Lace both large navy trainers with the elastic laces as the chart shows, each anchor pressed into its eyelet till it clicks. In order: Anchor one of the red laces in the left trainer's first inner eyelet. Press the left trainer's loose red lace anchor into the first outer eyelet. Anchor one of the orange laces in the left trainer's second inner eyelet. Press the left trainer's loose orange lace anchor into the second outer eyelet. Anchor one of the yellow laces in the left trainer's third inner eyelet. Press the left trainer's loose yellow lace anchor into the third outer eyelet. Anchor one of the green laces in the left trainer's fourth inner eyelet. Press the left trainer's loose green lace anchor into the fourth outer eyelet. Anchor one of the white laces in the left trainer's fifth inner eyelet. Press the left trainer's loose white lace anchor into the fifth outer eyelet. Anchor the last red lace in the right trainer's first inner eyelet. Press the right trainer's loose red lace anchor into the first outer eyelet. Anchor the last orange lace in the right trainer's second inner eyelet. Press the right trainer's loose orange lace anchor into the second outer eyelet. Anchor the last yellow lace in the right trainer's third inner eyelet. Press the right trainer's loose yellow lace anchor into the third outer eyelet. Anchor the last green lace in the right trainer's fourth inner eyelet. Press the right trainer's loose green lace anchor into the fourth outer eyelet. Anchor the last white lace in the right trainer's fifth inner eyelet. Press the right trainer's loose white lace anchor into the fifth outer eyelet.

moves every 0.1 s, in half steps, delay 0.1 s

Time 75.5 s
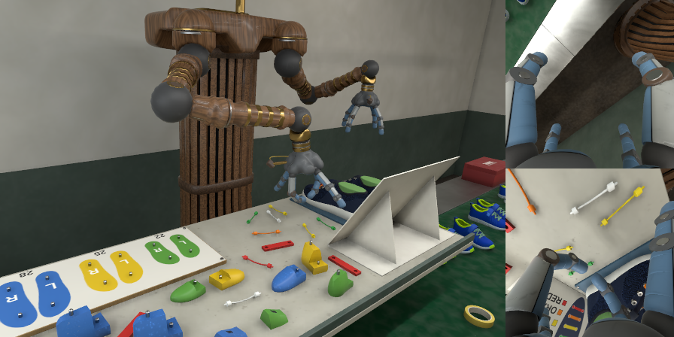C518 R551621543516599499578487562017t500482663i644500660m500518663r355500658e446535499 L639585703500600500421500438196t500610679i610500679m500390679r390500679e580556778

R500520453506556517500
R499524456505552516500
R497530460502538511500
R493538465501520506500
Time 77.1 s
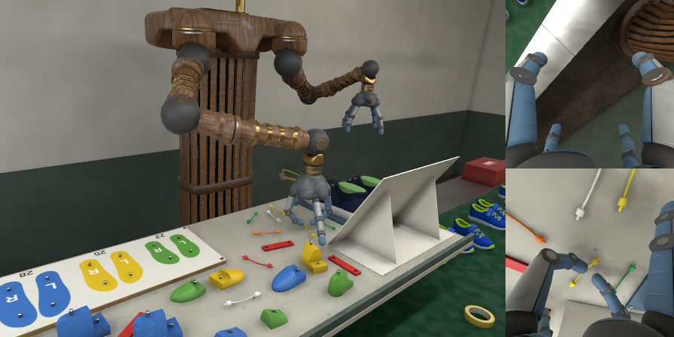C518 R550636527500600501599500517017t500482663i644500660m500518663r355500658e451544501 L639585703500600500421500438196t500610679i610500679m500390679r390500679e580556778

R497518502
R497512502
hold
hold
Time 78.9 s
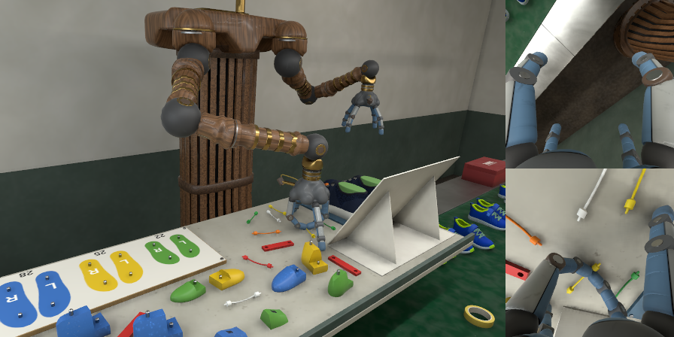C518 R550640528499600501598500520000t500492663i637500666m500509663r362500664e451546502 L639585703500600500421500438196t500610679i610500679m500390679r390500679e580556778

Rr508500505
Ri496500503r508500505
R497498502r508500505
R497490502t500503498i498500502m500495497
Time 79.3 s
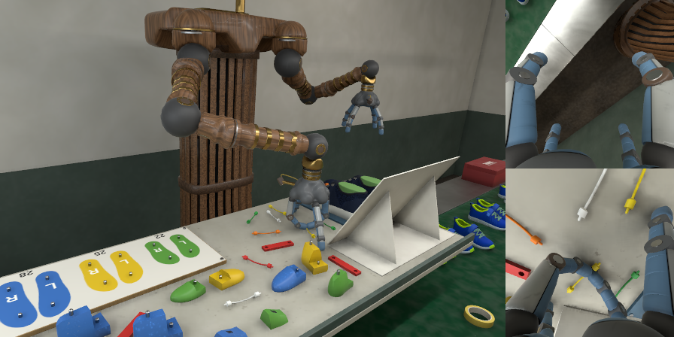C518 R550639527500600500598500520000t500492663i636500666m500509663r366500667e451546502 L639585703500600500421500438196t500610679i610500679m500390679r390500679e580556778

R497480499
R498466497i501500499
R499458494i503500498r500500501e502472492
R499458491t500502498i504500497m500496497r498500499
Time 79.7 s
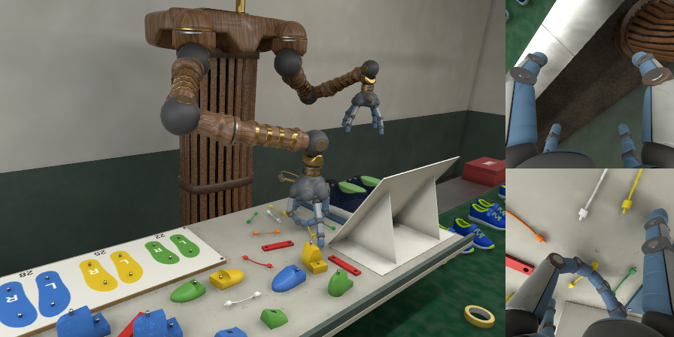C518 R550636527500600500598500520000t500492663i632500669m500509663r373500671e451544501 L639585703500600500421500438196t500610679i610500679m500390679r390500679e580556778

R498466492i505500496r497500499
R498482497i504500497r497500498
Ri504500497
R497500499r499500499
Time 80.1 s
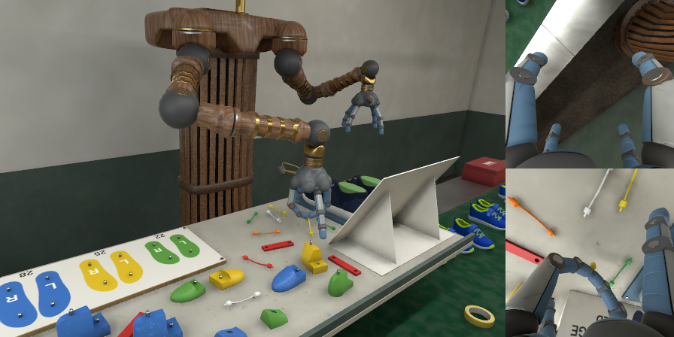C518 R550628526500600501598500520000t500492663i633500668m500509663r370500670e451539500 L639585703500600500421500438196t500610679i610500679m500390679r390500679e580556778

hold
hold
R497488499
R500474500497500499500
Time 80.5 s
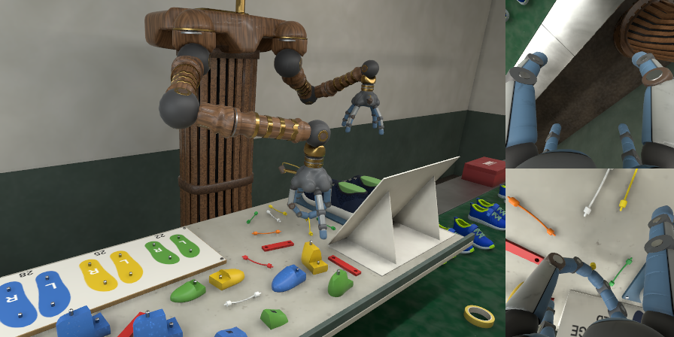C518 R550628526499600501598500520000t500492663i636500666m500509663r369500669e451539500 L639585703500600500421500438196t500610679i610500679m500390679r390500679e580556778

R503456512493500500500
R505444535486500499500
R510440564472500500500e563454497
R513440588463500501500e601448505
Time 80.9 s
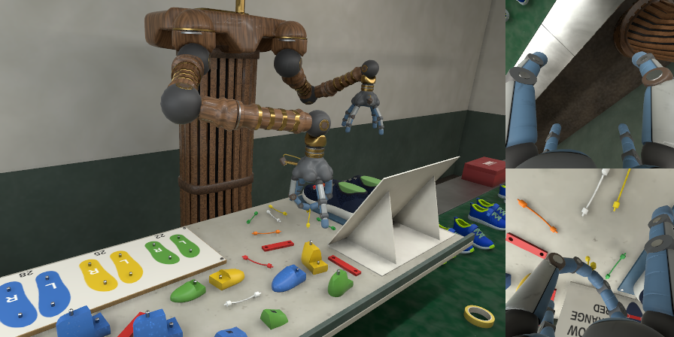C518 R551622527500600497598501520000t500492663i636500666m500509663r369500669e453535499 L639585703500600500421500438196t500610679i610500679m500390679r390500679e580556778

R515442603459500501500e630452518
R516444607460500503500e649460534
R517450602462500502500
R519456594463500501500
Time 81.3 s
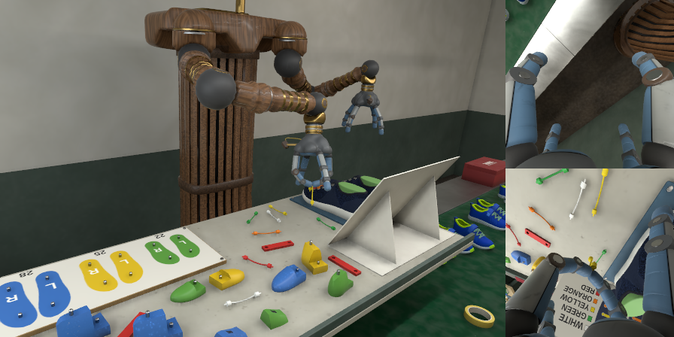C518 R555607548500594466598507519000t500492663i636500666m500509663r369500669e479525503 L639585703500600500421500438196t500610679i610500679m500390679r390500679e580556778

R531468575472504500500e635456566
R544482553485510498500e614432565
R548496529500522493500e571438544
R540506513513532487500e529454520 Le500496500
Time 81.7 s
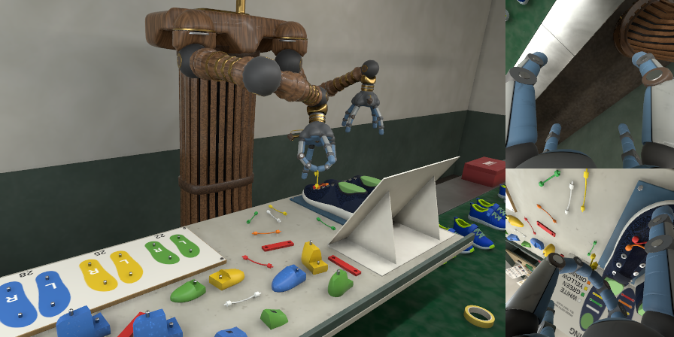C518 R562600564499585448599510513000t500492663i636500666m500509663r369500669e508515516 L639585703500600500421500438196t500610679i610500679m500390679r390500679e580556778

R528514504518536484500e499484498
R516524504520534486500e487522489
R511528507514522489500
R510532513
